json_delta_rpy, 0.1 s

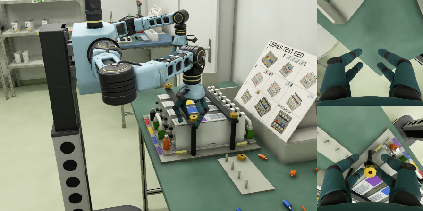R 338 -340 164, 0 0 -100, -71 70 0, 46, tips 19 -31 131, 19 31 131, -19 20 130, -19 -20 130. L 480 308 197, -1 3 -100, -67 -74 -1, 33, tips 19 25 131, 19 -25 131, -19 -25 132, -19 25 131. Base. Camera 30 -1315 645, 18 90 -39, 98 -21 -3

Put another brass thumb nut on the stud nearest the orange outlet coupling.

{"right": {"position": {"x": 0.1, "y": 0.2, "z": -2.3}}}
